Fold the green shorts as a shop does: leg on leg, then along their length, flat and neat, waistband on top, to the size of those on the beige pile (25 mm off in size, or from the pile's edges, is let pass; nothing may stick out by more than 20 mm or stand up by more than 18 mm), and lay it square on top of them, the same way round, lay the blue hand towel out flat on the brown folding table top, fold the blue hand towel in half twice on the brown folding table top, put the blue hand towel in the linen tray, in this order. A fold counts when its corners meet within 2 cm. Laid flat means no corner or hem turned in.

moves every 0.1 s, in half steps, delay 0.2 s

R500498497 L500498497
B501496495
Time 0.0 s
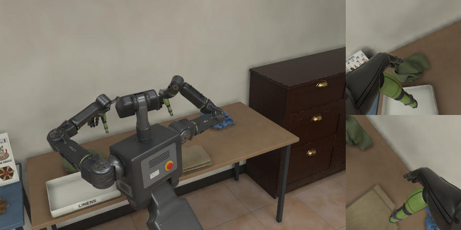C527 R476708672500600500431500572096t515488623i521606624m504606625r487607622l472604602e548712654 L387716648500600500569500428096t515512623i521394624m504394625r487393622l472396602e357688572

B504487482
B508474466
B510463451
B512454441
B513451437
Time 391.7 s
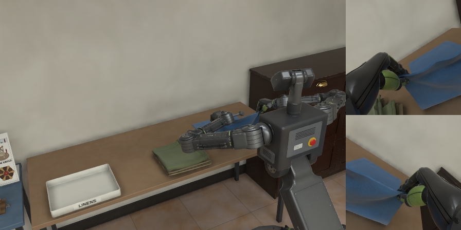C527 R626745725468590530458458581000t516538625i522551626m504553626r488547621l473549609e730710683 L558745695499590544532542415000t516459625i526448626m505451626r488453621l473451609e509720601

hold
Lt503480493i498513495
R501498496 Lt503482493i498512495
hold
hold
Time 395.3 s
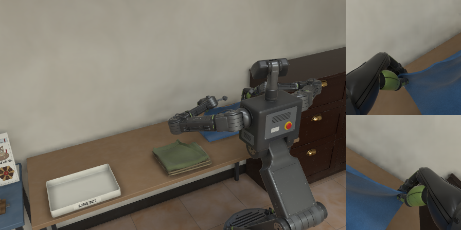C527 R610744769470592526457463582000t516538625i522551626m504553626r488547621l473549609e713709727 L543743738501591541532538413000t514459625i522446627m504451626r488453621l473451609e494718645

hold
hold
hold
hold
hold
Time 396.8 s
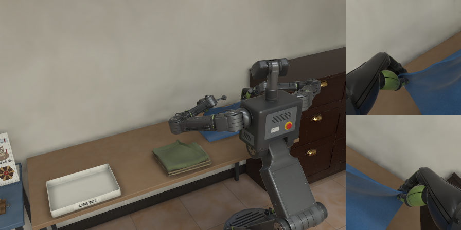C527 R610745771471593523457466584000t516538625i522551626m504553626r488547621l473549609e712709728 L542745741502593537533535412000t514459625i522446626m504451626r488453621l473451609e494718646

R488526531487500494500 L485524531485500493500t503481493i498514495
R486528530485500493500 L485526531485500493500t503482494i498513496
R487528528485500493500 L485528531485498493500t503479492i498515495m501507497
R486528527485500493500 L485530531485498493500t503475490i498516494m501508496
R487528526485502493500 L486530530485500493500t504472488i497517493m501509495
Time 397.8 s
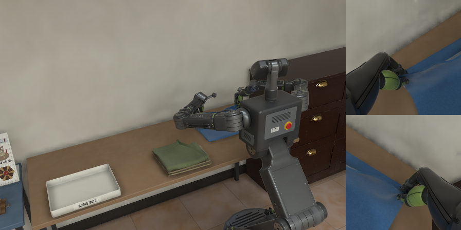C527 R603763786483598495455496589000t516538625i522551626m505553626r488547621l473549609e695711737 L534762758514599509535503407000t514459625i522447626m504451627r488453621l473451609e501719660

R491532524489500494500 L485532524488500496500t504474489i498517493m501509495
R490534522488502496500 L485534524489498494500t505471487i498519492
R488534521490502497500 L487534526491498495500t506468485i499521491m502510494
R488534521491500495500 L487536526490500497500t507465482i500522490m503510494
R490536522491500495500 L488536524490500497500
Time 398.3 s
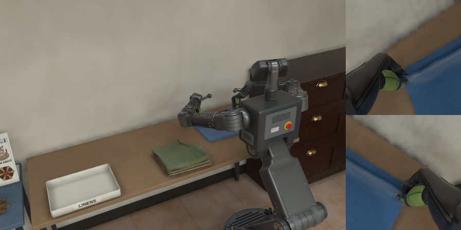C527 R600773793489598483455510589000t516538625i522551626m505553626r488547621l473549609e684713740 L531772765520598497535490407000t512458625i520447626m502452626r488453621l473451609e508720668

R491534521493500497500 L491532521493500497500
R493528515495500496500 L493528515494500498500
R495522509495500496500 L494522511496500499500
R496516505 L498516506497500497500
R499508502498500499500 L499506502t505473488i498518493m503509495
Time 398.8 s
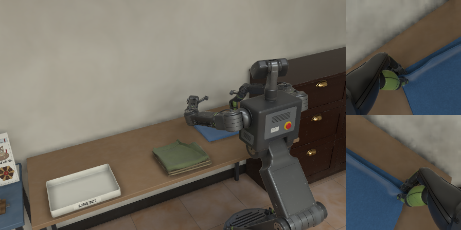C527 R598782799493597475455519587000t516538625i522551626m505552626r488547621l473549609e672717741 L528782771523597489535481408000t513458625i522447626m502451626r488453621l473451609e517723677

Lt504481493i498513495m503507496
Lt504483494m503507497
R500496497
L500498497i500513495
hold
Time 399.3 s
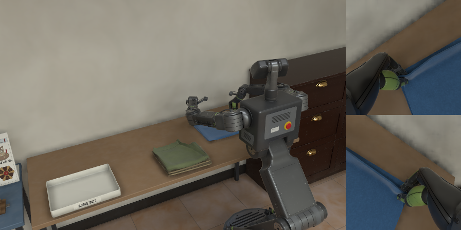C527 R597784799493596474455520587000t516538625i522551626m505552626r488547621l473549609e669719741 L528783772524596488534480408000t513459625i521447626m504450627r488453621l473451609e520724679

hold
R500496500
hold
R500496497
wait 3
R500492500502500501500 L500494500502500501500m500508496
R499488504503500503500t502524489i498491496m500497497r499508502l497507502 L500488503503500503500t502492497i498504498m500499498r499492502l497493502
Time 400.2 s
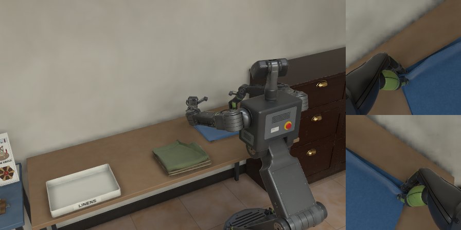C527 R597784800493596474455520587000t516538625i522551626m505552626r488547621l473549609e669719741 L528783772524596488534480408000t514459625i523447627m504450627r488453621l473451609e520724679

R497486507506500502500t500496498i499513501m499511500r499521503l496521503 L499488507506500502500t501513500i499485501m500485500r499479503l496481503
R495488509507500503500t499475500i500529500m499530501r498534500l500532501 L495490509507500503500t501529500i499471500m501473499r499465501l499466500
R494492511509500505500t499468500i500528500m500527500r501526500l501526499 L495492509509500505500t501530500i499473499m501473499r500475499
R497494510509500505500t500474500i500518499m500517499r502513498 L495494509509500505500t500522499m500484498r501487498
R498492506507500503500t500489499i500510499m500508499r501508499l502508498 L495494506507498503500i499494499m500490499r501493498l502492498
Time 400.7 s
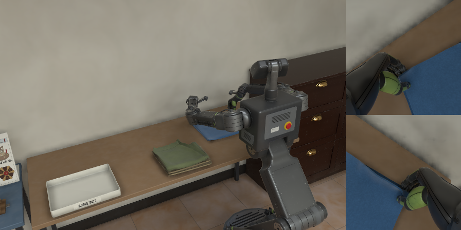C527 R596782802491597479455515588029t515526625i521569627m504572627r486573623l470575612e669718741 L527782774521597492535485407033t515476626i522427627m504430627r486427624l469426612e520723679

R497488503506500502500i500505499r500505499 L497490503504498501500i500498499r501495499
R498478499504500501500l501503499e500486503 L500478500504500501500t500501500
R501466496504500501500t500501500 L503464497506500502500
R502452491504500501500 L503452490e480478489
R503442487504500501500 L504442483504500501500
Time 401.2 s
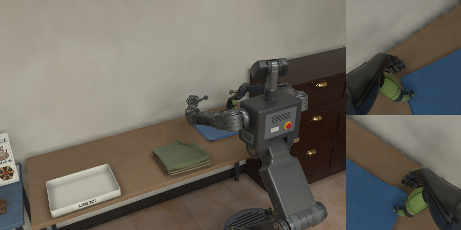C527 R596778804489598484455509589061t515508624i521584625m504584626r487585622l473587609e670717741 L526778776519598498535491407060t515491624i521416625m504416626r488416621l472413609e519723678

R507436482505500504500 L509436479504500501500
R508444478503500503500 L512442479503500503500
R505466484 L509464486
hold
R500500497500500500500
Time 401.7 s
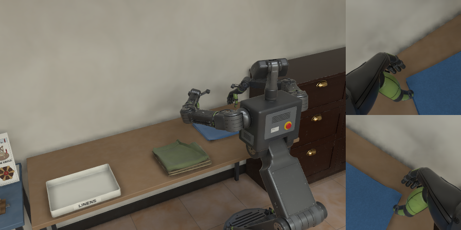C527 R597764801487598488454505589060t515510624i521585625m504585626r487585622l473587609e678711741 L528764772517599502536496407060t515491625i521416625m504416626r488416621l472413609e512717674

R500500497
hold
hold
hold
hold
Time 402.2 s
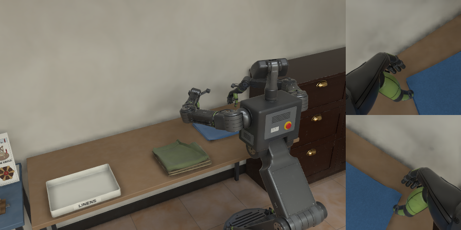C527 R597764800487598488455505589060t515510624i521585625m504585626r487585622l473587609e679710741 L528764772517599501536495407060t515491625i521416625m504416626r488416621l472413609e512716673

L500496497
hold
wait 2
R494498485501502498500 L495496493502502501500
R487498471501502496500 L489492488500504503500
R478496457502504494500 L484488485500506503500
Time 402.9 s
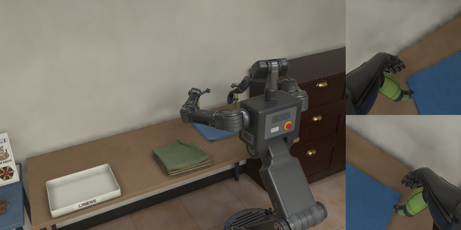C527 R597764800487598488455505589060t515510624i521585625m504585626r487585622l473587609e679710741 L528763772517599501536495407060t515491625i521416625m504416626r488416621l472413609e512716673

R471496443503504493500e487488503 L483484483501506506500
R468498435503504490500 L482484481501508506500
R467498432503504490500 L480484476501508506500
R464500430503504490500 L480484476499508507500
R463498431503506490500 L483482476501508508500
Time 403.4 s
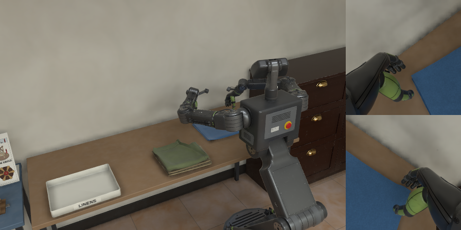C527 R590764787494599491458505591060t515510624i521585625m504585626r487585622l473587609e677708742 L524760768513599501530497405060t515491625i521416625m504416626r488416621l472413609e508715670

R463500431503506490500 L485484477501510508500
R467500432503504490500e455492502 L485488477499510507500
R470500432503504490500 L488490477499508507500
R472498433502504491500 L488490477501508506500
R475500433500504490500 L488490477501508506500
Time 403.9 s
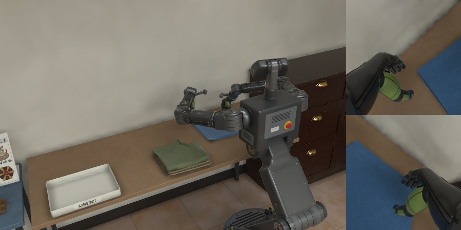C527 R581764768503600495464506593060t515510624i521585625m504585626r487585622l472587609e667707742 L519757762505600500522499402060t515491625i521416625m504416626r488416621l472413609e503713664

R473500435503506490500 L490490477499508507500
R470500429503506490500e435494491 L492490475499510507500
R470502426500506490500 L495492475499510504500
R469506424500506490500 L495492475499508504500
R469512424500504490500 L495494475499508504500
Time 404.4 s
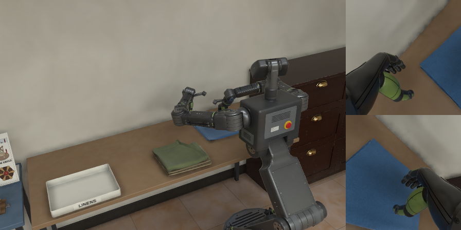C527 R573765750512599497469507595060t515510624i521585625m504585626r487585622l472587609e653706741 L515755756499600500514500401060t515491625i521416625m504416626r488416621l472413609e499712659

R468514422502504491500 L495492475501510506500
R467516424502506491500e424510469 L496492473501510506500
R467522429502506491500 L495492475499510504500e488492480
R472526436502506491500e437530464 L496490476499510504500
R479528450502506491500e451542465 L498490477499508504500
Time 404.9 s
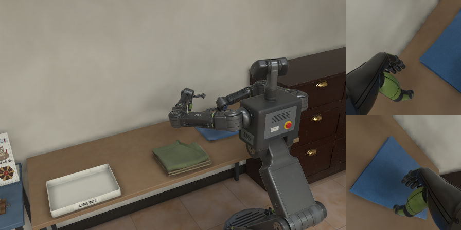C527 R563769729520598497475508596060t515510624i521585625m504585626r487585622l472587609e634708735 L513754749495600500505501400060t515491625i521416625m504416626r488416621l472413609e496711652

R485532465502504491500 L499494479499508504500
R490542477499502494500e476544473 L498498483499506504500
R494546485e489552478 L499498486500504503500
R498544490 L502498491500504503500
R498536493e499536486 L502500494
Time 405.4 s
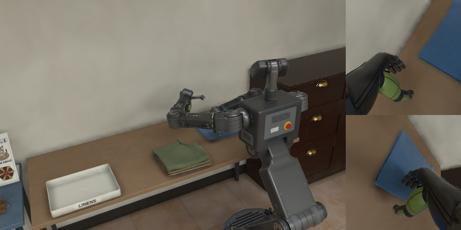C527 R558779719527596497479509597060t515510624i521585625m504585626r487585622l473587609e621718727 L511753744491600500498500400060t515491625i521416625m504416626r488416621l472413609e493709647

R500518497
R501506498
hold
hold
hold
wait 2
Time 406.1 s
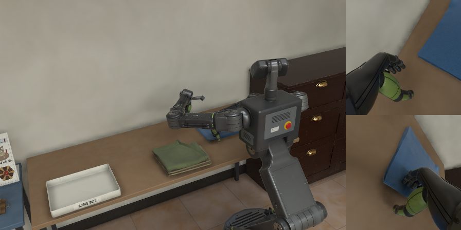C527 R558786718527596497479508597060t515510624i521584625m504585626r487585622l473587609e621726724 L511753743490600500496500400060t515491625i521416625m504416626r488416621l472413609e493709646

L504498501
hold
Ri501500501
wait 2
B497499500
B486497500
B472493500
B459490501
